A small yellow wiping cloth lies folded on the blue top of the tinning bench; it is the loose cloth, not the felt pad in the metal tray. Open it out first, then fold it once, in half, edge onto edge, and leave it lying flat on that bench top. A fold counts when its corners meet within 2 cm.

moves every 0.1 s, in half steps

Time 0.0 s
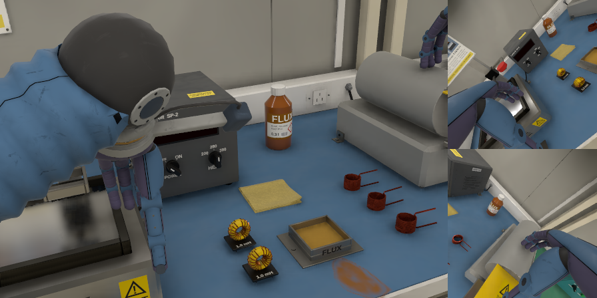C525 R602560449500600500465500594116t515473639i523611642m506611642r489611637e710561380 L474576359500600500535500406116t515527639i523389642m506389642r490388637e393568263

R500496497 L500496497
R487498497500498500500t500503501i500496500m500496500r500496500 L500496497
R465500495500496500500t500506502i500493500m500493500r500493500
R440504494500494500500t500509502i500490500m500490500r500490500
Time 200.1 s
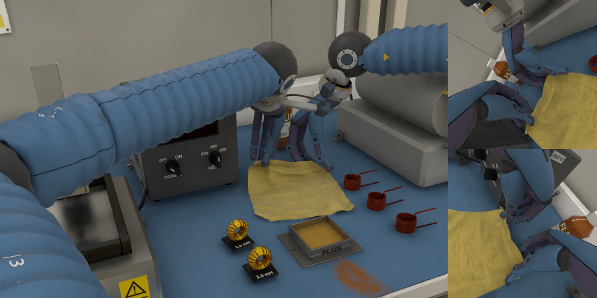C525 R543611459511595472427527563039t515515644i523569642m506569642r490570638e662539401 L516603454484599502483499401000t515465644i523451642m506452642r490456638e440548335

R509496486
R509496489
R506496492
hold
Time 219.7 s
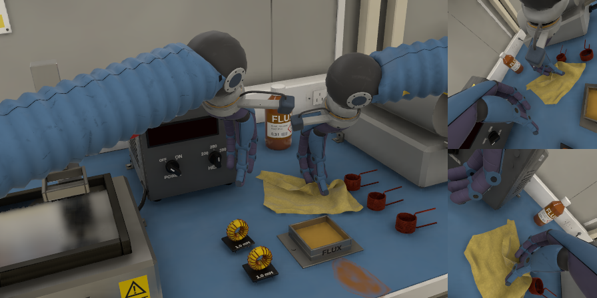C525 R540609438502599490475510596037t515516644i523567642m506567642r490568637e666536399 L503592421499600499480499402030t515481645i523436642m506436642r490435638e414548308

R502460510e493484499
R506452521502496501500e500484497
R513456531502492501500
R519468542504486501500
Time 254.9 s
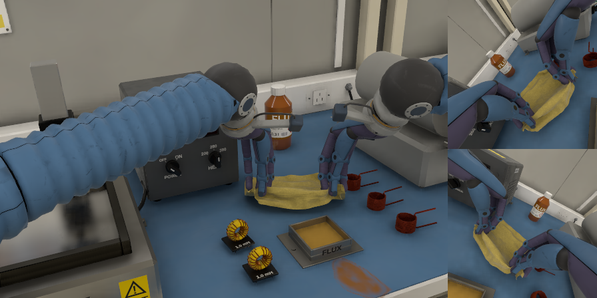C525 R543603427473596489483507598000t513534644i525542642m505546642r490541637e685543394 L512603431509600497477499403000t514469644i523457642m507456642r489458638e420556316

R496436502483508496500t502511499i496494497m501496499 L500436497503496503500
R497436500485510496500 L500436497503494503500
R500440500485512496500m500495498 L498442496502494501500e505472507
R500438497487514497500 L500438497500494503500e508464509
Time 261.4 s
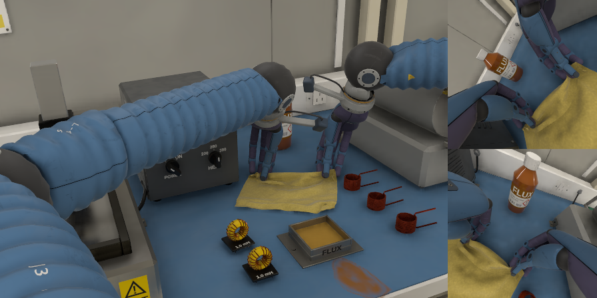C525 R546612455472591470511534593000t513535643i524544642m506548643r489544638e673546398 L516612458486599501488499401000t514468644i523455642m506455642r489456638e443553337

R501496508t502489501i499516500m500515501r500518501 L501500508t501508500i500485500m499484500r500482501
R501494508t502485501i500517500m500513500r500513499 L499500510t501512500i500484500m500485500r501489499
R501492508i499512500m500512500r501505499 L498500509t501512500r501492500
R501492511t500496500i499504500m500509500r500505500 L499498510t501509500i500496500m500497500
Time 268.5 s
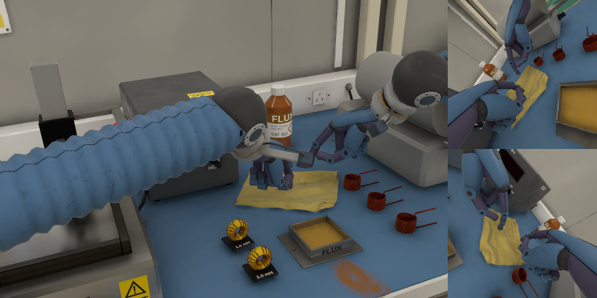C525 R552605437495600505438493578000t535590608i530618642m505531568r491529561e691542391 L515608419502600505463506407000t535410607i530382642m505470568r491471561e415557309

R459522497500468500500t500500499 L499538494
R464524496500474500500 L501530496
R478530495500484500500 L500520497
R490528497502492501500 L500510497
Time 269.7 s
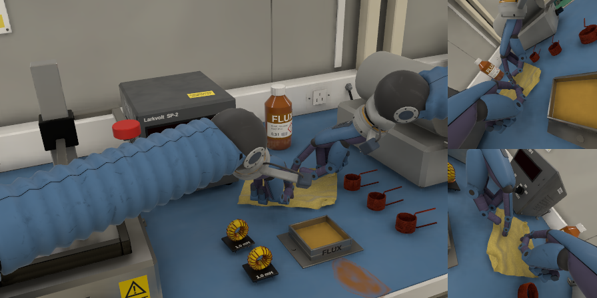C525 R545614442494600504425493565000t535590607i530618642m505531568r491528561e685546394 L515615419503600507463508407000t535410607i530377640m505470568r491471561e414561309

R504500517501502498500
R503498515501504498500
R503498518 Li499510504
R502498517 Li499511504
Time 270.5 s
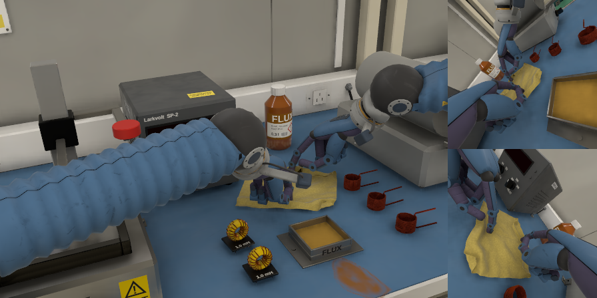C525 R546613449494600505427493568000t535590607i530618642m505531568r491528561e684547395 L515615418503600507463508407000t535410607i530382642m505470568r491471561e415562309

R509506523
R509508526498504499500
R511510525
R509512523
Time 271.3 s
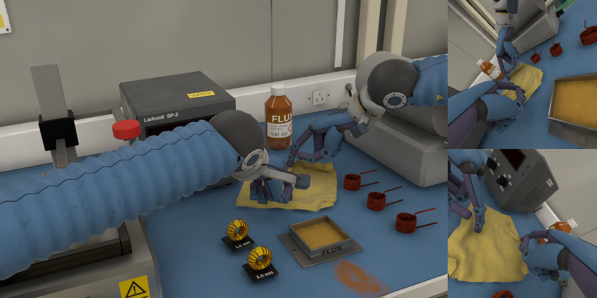C525 R546612454494600505428492569000t535590607i530618642m505531568r491528561e682547395 L515615419505599509463510408000t535410607i529386643m505470568r491471561e414562308

hold
L501500498i500502501
R501498498500500500500 Li500502501
R500490500 Li500501501
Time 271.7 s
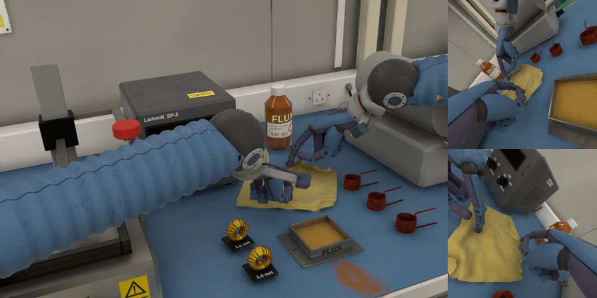C525 R546612454494600505428492569000t535590607i530618642m505531568r491528561e682546395 L515615419504600509463510408000t535410607i529385643m505470568r491471561e414562308

R500484500 Li500500501
R498478496 Li500500501
R498482493 L499500494
R499490494 Li500502500
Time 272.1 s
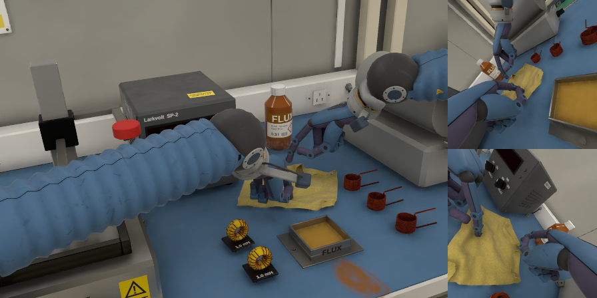C525 R546610454494600505428492569000t535590607i530618642m505531568r491528561e682545395 L515615419504600509463509407000t535410607i530382643m505470568r491471561e414562308

Li500502500
hold
R500496497
R500494487501506498500 L500504497
R503492471502518494500 L498508496
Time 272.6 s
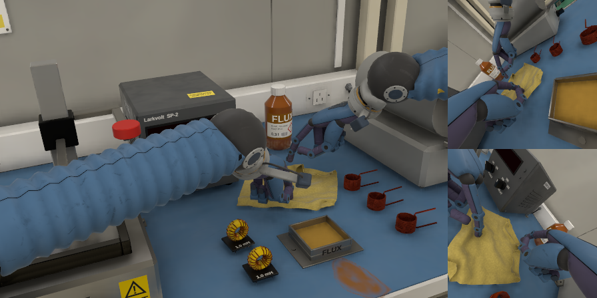C525 R546609453495600506429492570000t535590607i530618642m505531568r491528561e683545395 L515615419504600508463509407000t535410607i530382642m505470568r491471561e414562308

R503492459503526490500 L498510496
R503492456505528488500
R503494456505528488500 Li499504501
R505492457505528488500
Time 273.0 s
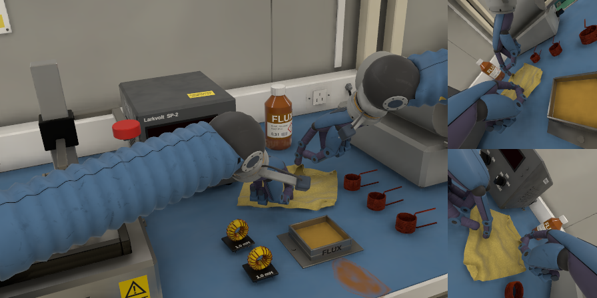C525 R547608445502600508442494581000t535590607i530618642m505531568r491528561e680542396 L515615419504599509463510408000t535410607i530380641m505470568r491471561e414562308

R505492457505528488500
R503496459503526490500 Li499505502
R502510470502520491500
R502526486
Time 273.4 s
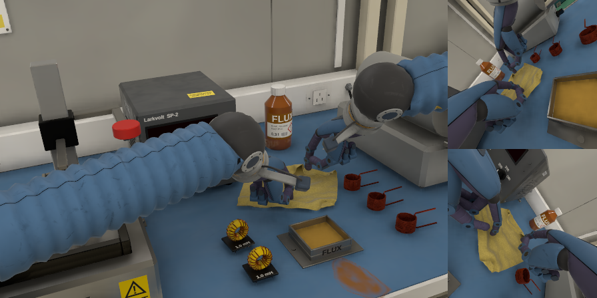C525 R549608437512599510460496592000t535590607i530618642m505531568r491528561e675540397 L515615419505599509463510408000t535410607i530380641m505470568r491471561e414563308

R501530496
R501522498 Li499506502
R503510503
R506502508e497498500
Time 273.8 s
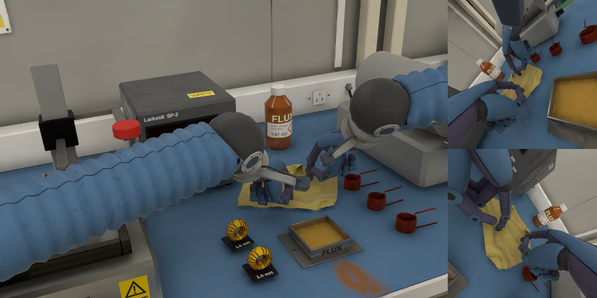C525 R549613436513599510461496592000t535590607i530619642m505531568r491528561e674542398 L515615419505599509463510408000t535410607i530381641m505470568r491471561e414563308

R509498511500502500500e500498500 Li498506503
R509498511
R508500512 Li498507503
R508498512500502500500
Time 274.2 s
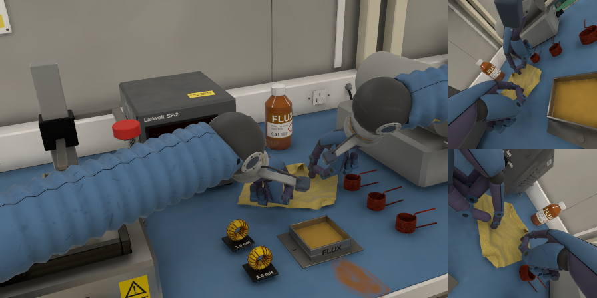C525 R551613439513599510461496592000t535590607i530619642m505531568r491528561e675541397 L515615419505599509463511408000t535410607i530380642m505470568r491471561e414563307

R509498511
R511498512498502499500i499499501 Li499507503
R510498513 Li499508503
R508498512500502500500
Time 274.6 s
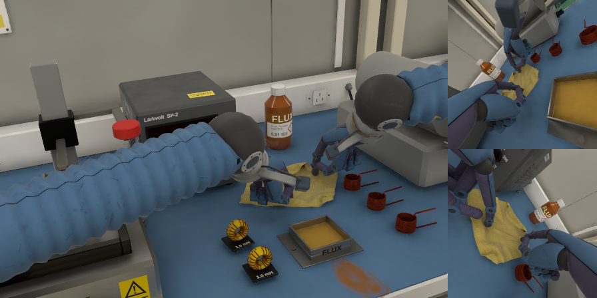C525 R553613442513599509462496593000t535590607i530618642m505531568r491528561e677542397 L515615419505599510463511408000t535410607i530380642m505470568r491471561e414563308

R510500513 Li499507502
R510500513 Li499508502
R511500512498504499500
R511500512i498499500 Li498509503
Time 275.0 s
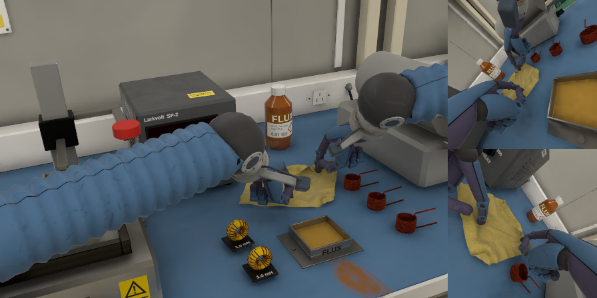C525 R555613445513599509464496593000t535590607i530619642m505531568r491528561e678542396 L515615419505599509463511408000t535410607i530380641m505470568r491471561e414563308

R508498512i499500499
R508498512i499500499
R510498513i498501499
R511498512500504500500 Li499510503
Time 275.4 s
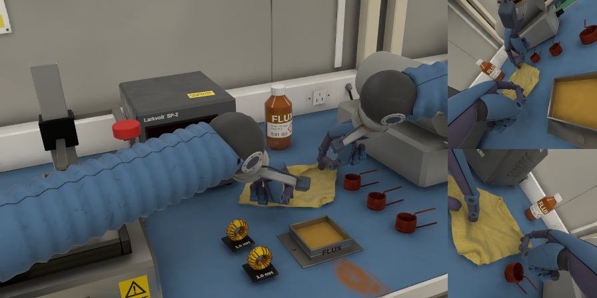C525 R557613447513599509464496593000t535590607i529618641m505531568r491528561e679542396 L515615419505599509463511408000t535410607i529381641m505470568r491471561e414563308

R508492509
R506484508i500500501 Li499510504
R503474505i501500501
R500468500
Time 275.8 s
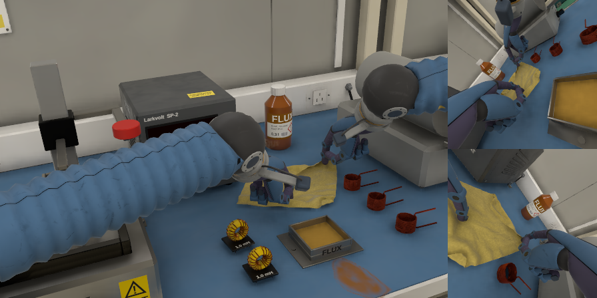C525 R558611450513599509466496594000t535590607i529619642m505531568r491528561e680541396 L515615419505599510463511408000t535410607i530381642m505470568r491471561e414563308

R500474497
Li498510503
hold
hold
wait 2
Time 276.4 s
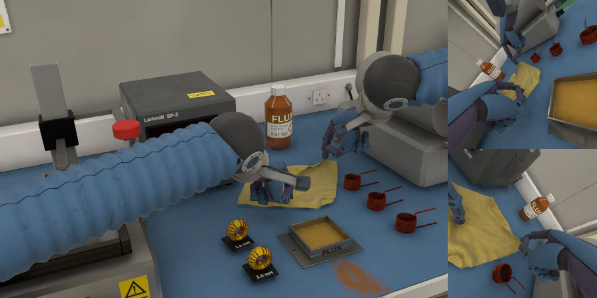C525 R558608449513599509466496594000t535590607i529618642m505531568r491528561e680540395 L515615419505599510463511408000t535410607i529382642m505470568r491471561e414563308

R482494487497490503500
R464494478496482505500
R453494472495476506500
R450494469494472510500e489504504
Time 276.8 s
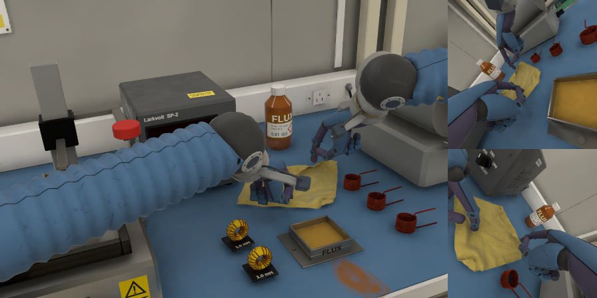C525 R552608446509599508455497589000t535590607i529618642m505531568r491528561e679541396 L515615419505599510463511408000t535410607i529382642m505470568r491471561e414563308

R448492469494472510500 Li499510503
R448492469494472510500
R450500469494472510500
R456506474495476509500 Li499509503
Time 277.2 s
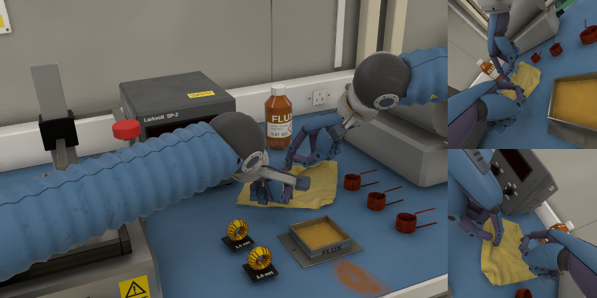C525 R540607439501600504438497578000t535590607i529618642m505531568r491528561e676542397 L515615419505599510463511408000t535410607i529383642m505470568r491471561e414562307

R474518484498486506500
R491530492 Li499508503
R500528497499500502500
R500518500
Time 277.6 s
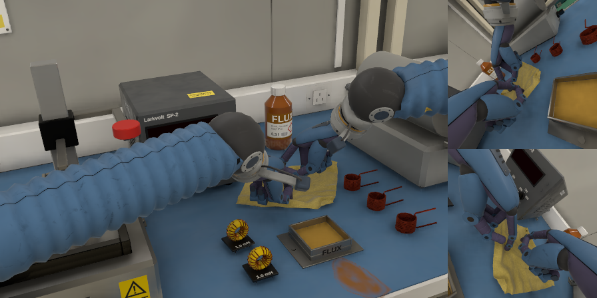C525 R537613437498600503433497574000t535590607i529618642m505531568r491528561e675545398 L515615419505599510463511408000t535410607i529382642m505470568r491471561e414563307

R499506507 Li499508502
R497500513500498500500
R496500517
R496498517
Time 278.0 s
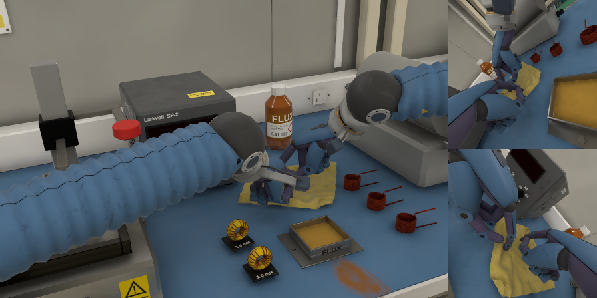C525 R536614440497600503432496573000t535590607i530618642m505531568r491528561e674546398 L515615419505599510463511408000t535410607i529382642m505470568r491471561e414563307

R494498516
R494498516500498500500
R495500519i499502499 Li500508503
R495500519i499504498
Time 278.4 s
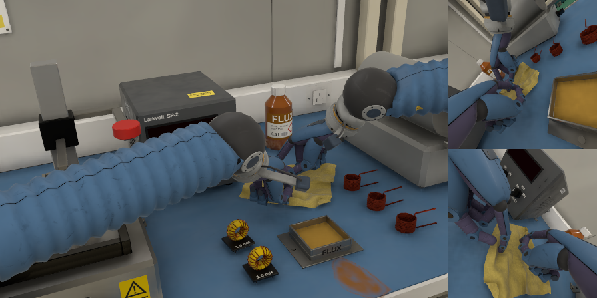C525 R535614444496600503431496572000t535590607i531613644m505531568r491528561e673547398 L515615419505599509463511408000t535410607i528381641m505470568r491471561e414563308

R495500519500500497500i498506497
R495500519i498507498
R494498516i499504499 Li501510504
R496498517500498500500
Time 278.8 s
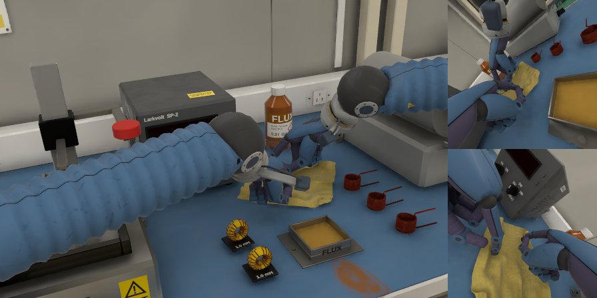C525 R534614447497600503431496572000t535590607i529620641m505531568r491528561e671547399 L515615419505599510464511407000t535410607i529381641m505470568r491471561e414563308

R496496517
R496496517i499500500 Li502510503
R494498516i500499500e483496504
R494496516500498500500i500498501
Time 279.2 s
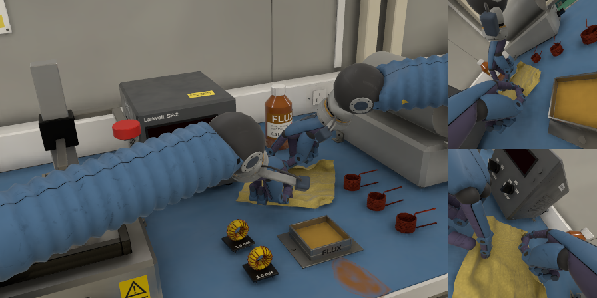C525 R533614451497600503430496571000t535590607i529621641m505531568r491528561e669546399 L515615419505599510464511407000t535410607i530381642m505470568r491471561e414563307

R494496516i501498501
R496498517
R496498515 Li500509503
R496498517501498498500i500499500
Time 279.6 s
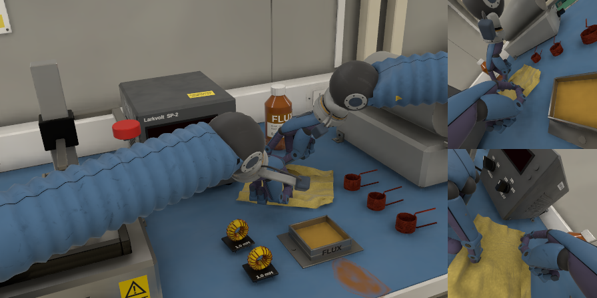C525 R532614456497600503429496571000t535590607i530618642m505531568r491528561e667546400 L515615419505599510464511407000t535410607i530382642m505470568r491471561e414563307

R496498517
R494498516i499500500 Li499509503
R494498516498498499500
R494496516i499501500
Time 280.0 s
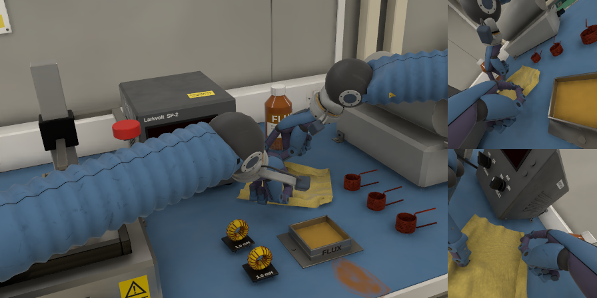C525 R531614460497600503428496569000t535590607i530617642m505531568r491528561e665547400 L515615419505599510464511407000t535410607i530382642m505470568r491471561e414563307

R497490513i499502500
R498482509
R499472504 Li499509502
R500468500
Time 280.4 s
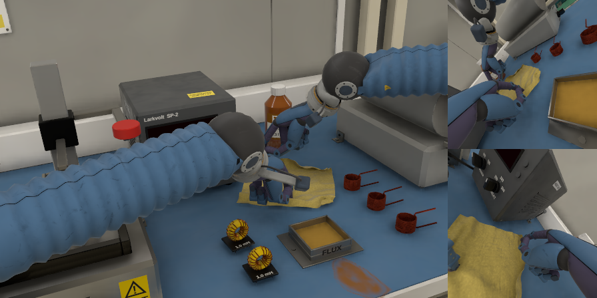C525 R530611462498600502428497569000t535590607i529619642m505531568r491528561e664545401 L515615419505599510463511408000t535410607i530382642m505470568r491471561e414563307

R501478498
Li499509503
Li499510503
hold
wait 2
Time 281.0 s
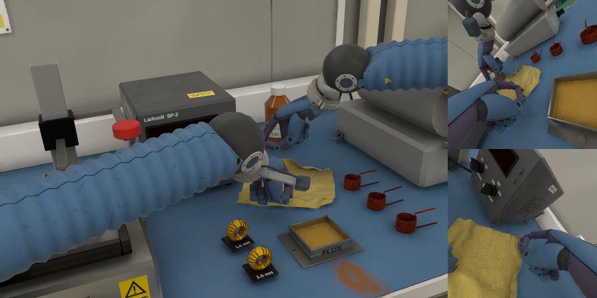C525 R530608462498600502428497569000t535590607i529619642m505531568r491528561e664544401 L515615419505599510463511408000t535410607i530383642m505470568r491471561e414563307

R506484487501506498500 Li499510503
R513472472503512497500
R519474459504520495500 Li499510504
R523488451505530494500
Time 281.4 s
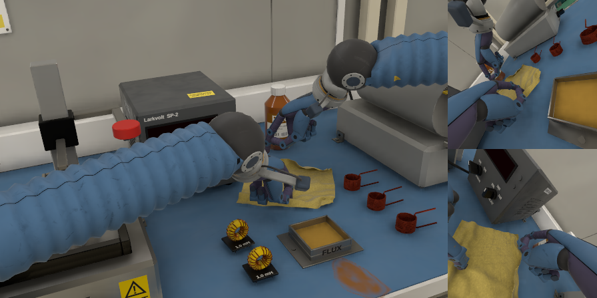C525 R534605456500600504436497577000t535590607i529619642m505531568r491528561e667541400 L515615419505599510463511408000t535410607i529383642m505470568r491471561e414563307

R525496448505534491500 Li499509504
R527498449505534491500 Li499508503
R527500452505532491500e492486501
R526508456505530491500e489486501
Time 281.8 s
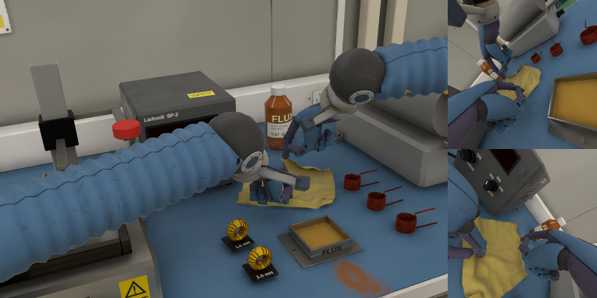C525 R539605447507600507455497589000t535590607i529619642m505531568r491528561e668538399 L515615419505599510463511408000t535410607i529383643m505470568r491471561e414563307

R520524470502518494500 Li499507502
R512536486
R507540495
R503524500500500500500 Li500506502
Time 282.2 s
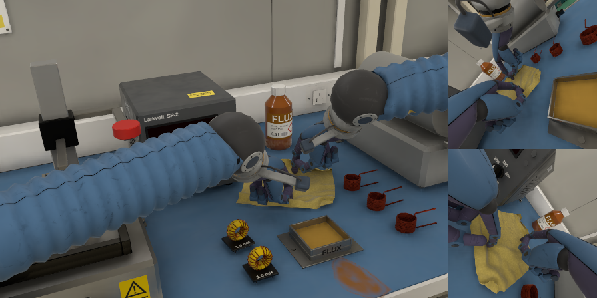C525 R542613443510599507462497592000t535590607i529619642m505531568r491528561e668539399 L515615419505599510463511408000t535410607i529383643m505470568r491471561e414562307

R503510505
R504500511501502498500
R506498515 Li500505502
R504498517i500499500
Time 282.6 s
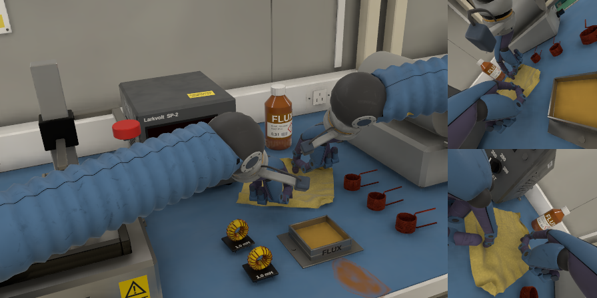C525 R543613445510599508463496593000t535590607i530618642m505531568r491528561e668540399 L515615419505599510463511408000t535410607i530382642m505470568r491471561e414562307

R504500517 Li500505501
R504500517500502500500
R504498517
R504498517
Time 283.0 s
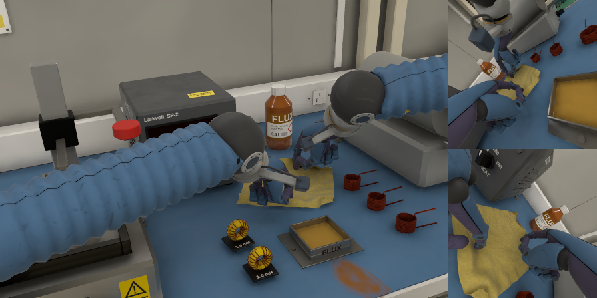C525 R543613449510599508463496593000t535590607i530618642m505531568r491528561e668540399 L515615419505599510463511408000t535410607i530381641m505470568r491471561e414562307

R504498517498502499500i500501499 Li499507503
R506498515
R504498517500502500500
R504498517i499501500
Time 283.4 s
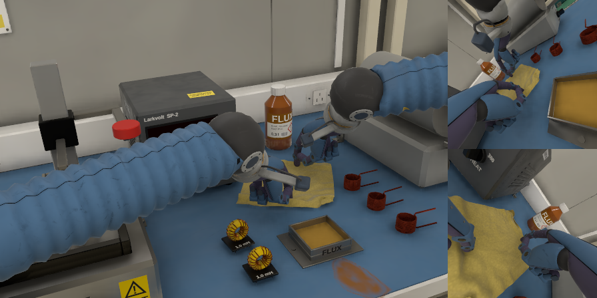C525 R544613452510599508464496593000t535590607i530618641m505531568r491528561e668541399 L515615419505599510463511408000t535410607i529382642m505470568r491471561e414562307

R503498515500502500500
R504496514
R504486511
R502474510
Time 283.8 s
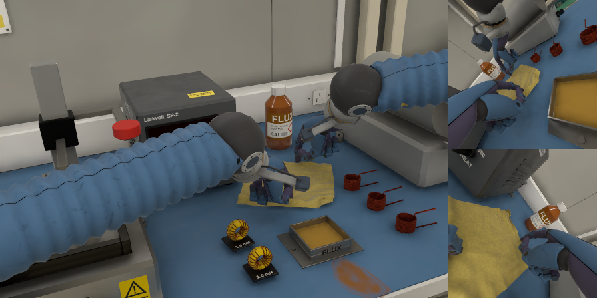C525 R545613456510599508465496594000t535590607i529619642m505531568r491528561e668541399 L515615419505599510463511408000t535410607i529382642m505470568r491471561e414562307

R502462504
R500460500
R500472497
hold
